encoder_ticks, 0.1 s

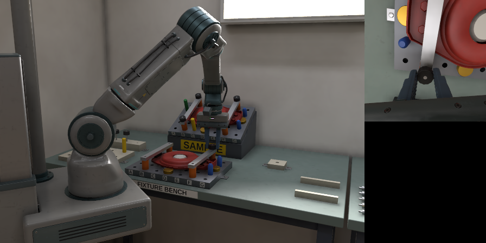R joints 19 44 55 105 -45 54 6, 531 173 84, 1 1 -100, -77 64 0, 27. Torso joints 500. Base. Camera -140 -925 455, 44 87 -22, 90 -45 0
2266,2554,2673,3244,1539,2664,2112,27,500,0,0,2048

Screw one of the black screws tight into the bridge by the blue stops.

2222,2517,2601,3243,1608,2633,2402,0,500,0,0,2048
